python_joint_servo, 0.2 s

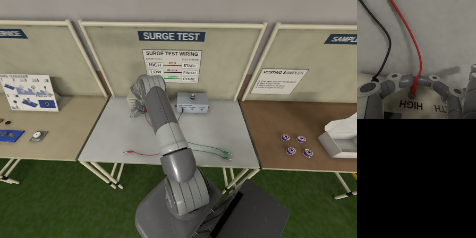R joints 25 67 9 65 -29 47 -74, 746 -270 35, 13 -11 -99, 63 78 0, 3, tips 0 -18 157, 30 119 162, 0 9 160, -30 116 165. Torso joints 880. Base. Head -45 50. Camera -7 103 895, 46 -46 -76, -71 -71 0
arm.servo_j([0.435, 1.164, 0.149, 1.126, -0.507, 0.828, -1.291])
arm.gripper.move(0.003)
arm.move_thumb(0.000, -0.018, 0.157)
arm.move_index(0.030, 0.119, 0.162)
arm.move_middle(0.000, 0.009, 0.160)
arm.move_ring(-0.030, 0.116, 0.165)
torso.move(0.880)
base.move(0.000, 0.000, 0.000)
head.move(-0.785, 0.872)

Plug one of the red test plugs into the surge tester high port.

arm.servo_j([0.440, 1.183, 0.152, 1.081, -0.511, 0.852, -1.316])
arm.gripper.move(0.000)
arm.move_thumb(0.000, -0.005, 0.150)
arm.move_index(0.030, 0.111, 0.169)
arm.move_middle(0.000, -0.012, 0.146)
arm.move_ring(-0.030, 0.111, 0.169)
head.move(-0.784, 0.872)
